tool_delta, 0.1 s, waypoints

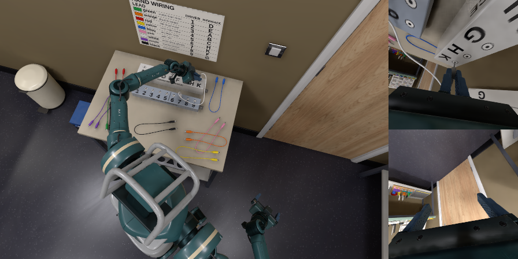R 387 1245 91, 52 71 48, -68 0 73, 110. L 63 1232 779, 70 71 13, -18 0 98, 10. Base. Camera 1344, 3 93 35, 100 -3 0

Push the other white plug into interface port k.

R500500500500501500500 L500500500500501500490 B500500500
